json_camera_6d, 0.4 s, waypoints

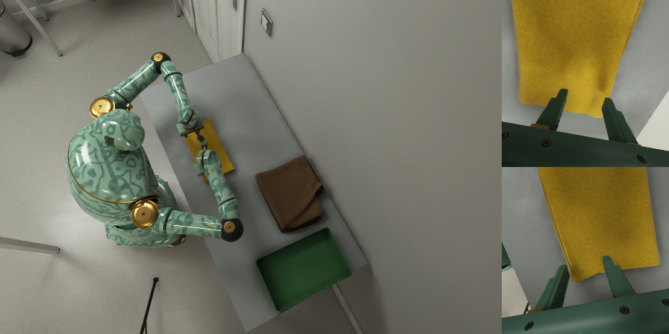R -196 15 1447, -12 20 97, 90 -38 19, 50. L -282 -162 1504, -11 21 97, -91 38 -18, 51. Base. Camera 2224, 6 -33 -94
{"right": {"position": [-0.196, 0.015, 1.447], "rotation": [-0.411, -0.901, 0.141, 0.904, -0.383, 0.189], "gripper": 0.050}, "left": {"position": [-0.282, -0.162, 1.504], "rotation": [0.405, 0.902, -0.149, -0.908, 0.377, -0.185], "gripper": 0.051}, "base": [0.000, 0.000, 0.000]}

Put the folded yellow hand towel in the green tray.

{"right": {"position": [-0.190, 0.020, 1.468], "rotation": [-0.411, -0.901, 0.141, 0.904, -0.382, 0.191], "gripper": 0.050}, "left": {"position": [-0.284, -0.155, 1.525], "rotation": [0.406, 0.901, -0.150, -0.907, 0.378, -0.183], "gripper": 0.051}, "base": [0.000, 0.000, 0.000]}
